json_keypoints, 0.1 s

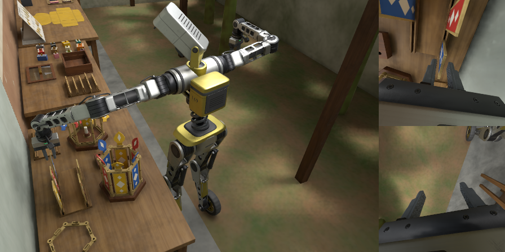R 283 -542 363, 0 0 -100, -24 97 0, 77. L 228 727 178, 1 2 -100, 22 98 3, 24. Base. Camera -952 873 1233, 59 -51 -63, -62 -78 5
{"right": {"points": [282.7, -541.9, 482.9, 293.9, -588.8, 362.8, 271.1, -494.5, 363.1]}, "left": {"points": [227.1, 724.1, 298.1, 232.8, 748.3, 178.7, 223.2, 705.9, 177.5]}, "base": [0.0, 0.0, 0.000]}

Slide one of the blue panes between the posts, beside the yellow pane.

{"left": {"points": [226.7, 724.5, 283.4, 232.4, 748.8, 164.0, 222.8, 706.4, 162.9]}}
